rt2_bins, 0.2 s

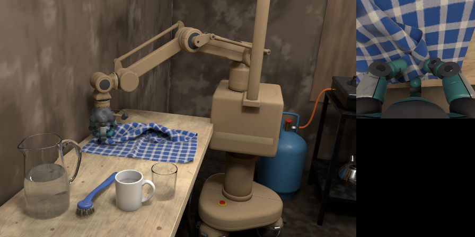R 553 548 41, 0 0 -100, 56 83 0, 34, tips 0 -28 120, 24 14 119, -24 14 119. Camera -14 1713 592, 20 -91 -35, -97 -23 4

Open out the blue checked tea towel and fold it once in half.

0 126 126 145 128 128 128 188 128 128 128 128 128 128 128 128 128
